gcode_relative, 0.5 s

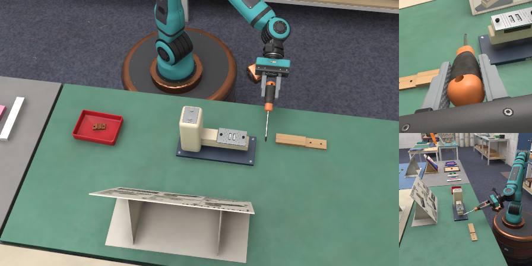R 575 432 126, 94 0 -35, 0 -100 0, 33. Camera 1518 351 1295, -54 -9 -83, -14 99 -2

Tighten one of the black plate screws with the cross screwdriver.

G91 G1 X22.8 Y-10.4 Z58.6 A-0.2 B15.5 C-0.2 S1.4
